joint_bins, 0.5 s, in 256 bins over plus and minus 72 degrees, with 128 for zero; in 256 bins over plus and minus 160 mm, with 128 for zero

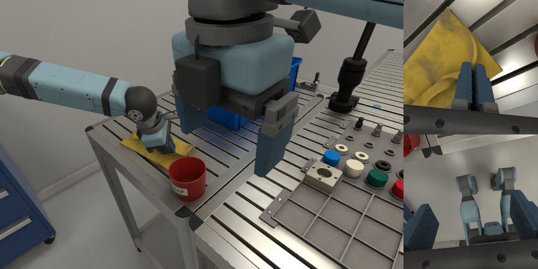R joints 104 9 -84 93 104 -97 85, 508 60 306, 0 0 -100, 0 -100 0, 94. L joints 95 57 -111 105 72 -63 6, 621 367 52, 31 4 -95, -69 -68 -25, 4. Torso joints 254. Camera 351 -69 456, 55 59 -59, 70 -71 -6

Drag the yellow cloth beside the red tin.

128 128 128 128 128 128 128 255 127 129 127 131 122 130 131 16 128
